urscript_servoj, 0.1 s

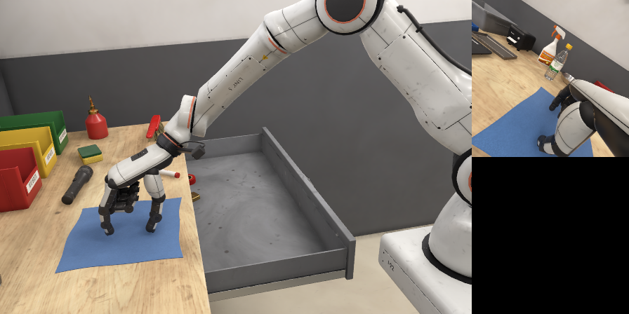R joints 39 37 93 59 46 -112, 688 -299 184, 19 11 -98, 97 15 21, 43, tips 20 22 177, 22 112 178, 9 62 106, -14 57 94, -30 56 84. Torso joints 540. Camera 560 478 669, -15 -90 -40, -98 18 -6
servoj([0.6825, 0.6422, 1.6241, 1.0271, 0.8028, -1.9604])
rq_move(174)
set_thumb([0.020, 0.022, 0.177])
set_index([0.022, 0.112, 0.178])
set_middle([0.009, 0.062, 0.106])
set_ring([-0.014, 0.057, 0.094])
set_little([-0.030, 0.056, 0.084])
set_torso([0.540])

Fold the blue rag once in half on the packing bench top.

servoj([0.7050, 0.5737, 1.7477, 1.0777, 0.8084, -2.0463])
rq_move(165)
set_thumb([0.021, 0.017, 0.177])
set_index([0.022, 0.113, 0.178])
set_middle([0.009, 0.061, 0.106])
set_ring([-0.015, 0.057, 0.094])
